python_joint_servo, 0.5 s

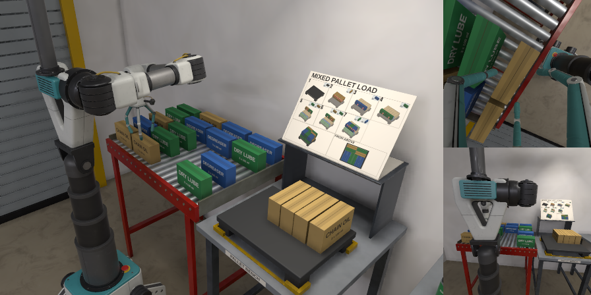R joints 93 9 -103 98 -90 78 98, 390 118 955, 2 0 -100, -99 16 -2, 102, tips 0 -57 199, 49 28 199, -50 28 199. Torso joints 424. Base. Camera -515 -1198 1674, 67 59 -46, 66 -75 0
arm.servo_j([1.629, 0.150, -1.792, 1.708, -1.574, 1.353, 1.716])
arm.gripper.move(0.102)
arm.move_thumb(0.000, -0.057, 0.199)
arm.move_index(0.049, 0.028, 0.199)
arm.move_middle(-0.050, 0.028, 0.199)
torso.move(0.424)
base.move(0.000, 0.000, 0.000)

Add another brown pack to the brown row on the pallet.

arm.servo_j([1.573, 0.138, -1.834, 1.679, -1.624, 1.316, 1.711])
arm.move_thumb(0.000, -0.058, 0.199)
arm.move_index(0.050, 0.029, 0.199)
arm.move_middle(-0.050, 0.029, 0.199)
